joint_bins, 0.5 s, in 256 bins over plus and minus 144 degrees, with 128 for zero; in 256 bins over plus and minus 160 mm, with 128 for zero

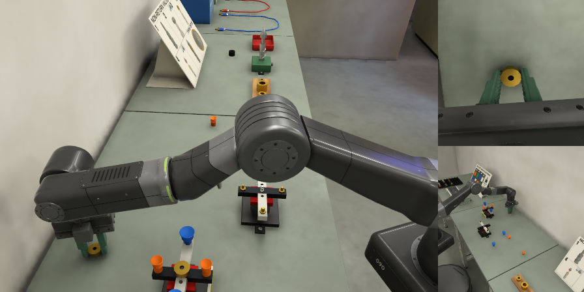R joints 17 76 25 0 79 -100, 762 -281 866, 0 0 -100, -99 13 0, 29. Torso joints 480. Base. Camera 656 263 1522, -25 -75 -61, -95 31 0

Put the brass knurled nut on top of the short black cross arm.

130 116 147 128 121 119 0 128 128 128 128
